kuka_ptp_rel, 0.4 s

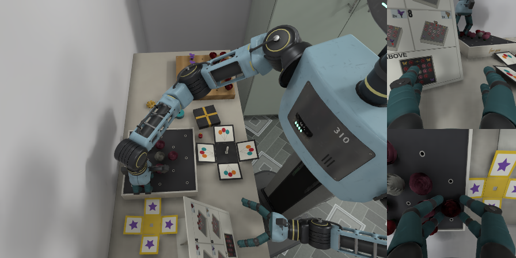R joints 51 29 -58 77 55 -91 -32, 533 -183 844, 1 0 -100, 35 94 0, 28, tips 19 -22 131, 19 22 131, -19 22 131, -19 -22 131. L joints -47 30 -30 117 -146 -14 -125, 275 64 815, 80 -54 -26, -56 -83 0, 112, tips 19 66 131, 19 -66 131, -19 -66 131, -19 66 131. Torso joints 731. Base. Camera 483 142 1642, -20 -49 -85, -92 39 -1

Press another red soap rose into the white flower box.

R: PTP_REL {A1 -2.33, A2 9.39, A3 3.53, A4 13.81, A5 3.72, A6 -5.16, A7 2.76}
L: PTP_REL {A1 -0.03, A2 -0.05, A3 0.00, A4 0.02, A5 -0.03, A6 0.02, A7 -0.05}
